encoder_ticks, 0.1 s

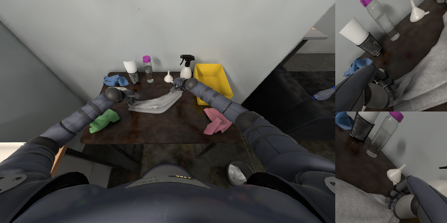R joints 50 20 -62 71 29 -42 30, 684 -60 710, 19 8 -98, 91 37 20, 0, tips 13 49 121, 22 53 125, 3 58 126, -12 50 122, -28 52 110. L joints 33 44 -48 100 27 -65 46, 567 238 709, 0 0 -100, -100 0 0, 0, tips 17 -42 123, 22 -58 126, 4 -56 126, -12 -51 122, -28 -53 109. Torso joints 603. Base. Head 0 57. Camera 120 0 1300, 54 0 -84, 0 -100 0
2614,2277,1345,2850,2383,1568,2384,0,13,49,121,22,53,125,3,58,126,-12,50,122,-28,52,110,2421,2544,1507,3190,2353,1304,2566,0,17,-42,123,22,-58,126,4,-56,126,-12,-51,122,-28,-53,109,603,0,0,2048,2049,2701

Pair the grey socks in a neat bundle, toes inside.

2613,2277,1348,2854,2376,1561,2392,0,15,40,123,21,56,125,4,58,125,-13,58,122,-28,57,110,2424,2544,1507,3189,2355,1303,2564,1,15,-39,123,21,-57,124,4,-58,125,-12,-58,122,-28,-60,109,603,0,0,2048,2049,2701
